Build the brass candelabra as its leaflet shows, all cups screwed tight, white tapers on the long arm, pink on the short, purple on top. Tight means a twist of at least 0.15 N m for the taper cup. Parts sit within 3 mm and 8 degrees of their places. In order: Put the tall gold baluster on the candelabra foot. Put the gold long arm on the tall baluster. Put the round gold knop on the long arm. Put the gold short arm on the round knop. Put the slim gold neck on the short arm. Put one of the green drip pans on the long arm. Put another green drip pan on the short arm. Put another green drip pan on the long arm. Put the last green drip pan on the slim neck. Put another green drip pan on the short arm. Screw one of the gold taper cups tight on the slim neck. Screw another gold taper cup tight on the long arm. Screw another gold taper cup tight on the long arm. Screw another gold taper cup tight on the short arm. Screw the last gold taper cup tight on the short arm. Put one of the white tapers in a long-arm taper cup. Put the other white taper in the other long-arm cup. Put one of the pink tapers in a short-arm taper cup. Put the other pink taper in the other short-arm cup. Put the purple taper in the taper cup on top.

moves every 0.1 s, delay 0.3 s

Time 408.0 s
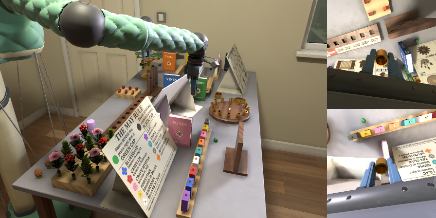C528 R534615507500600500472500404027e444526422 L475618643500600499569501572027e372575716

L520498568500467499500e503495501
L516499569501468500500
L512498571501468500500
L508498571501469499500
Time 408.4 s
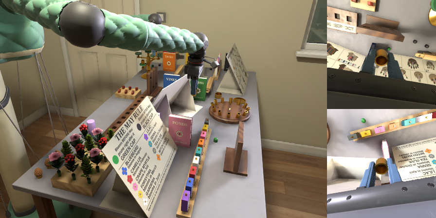C528 R534615507500600500472500404027e444526422 L487618670500600499527501596027e370573720

L504497572501470499500
L500497572500471500500
L494498572500471500500e501490506
L489500571501472499500
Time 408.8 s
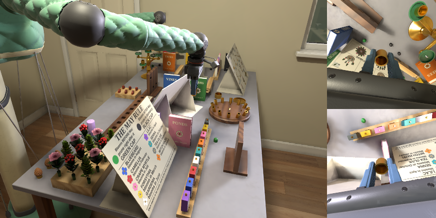C528 R534615507500600500472500404027e444526422 L493618703500600500477500597027e367570723

L484501569501473499500
L481503569500474500500
L481506567500476500500
R499498500 L482512567501476500500
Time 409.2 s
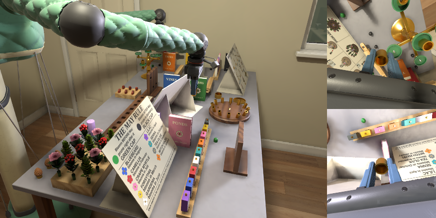C528 R534615507500600500472500404027e444526421 L491618733500600500439500579027e362567728

L484521562501478500500
L486528553501481500500
L488533540501484500500
L491533526501487500500
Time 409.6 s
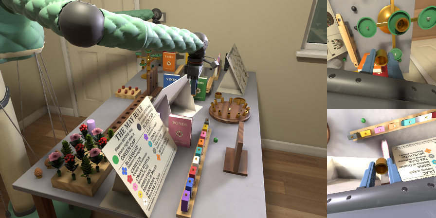C528 R534615507500600500472500404027e444526421 L484622761500600499415500553027e360566730

L494529513501491499500
L497522506501494499500
L498511501
L499503499
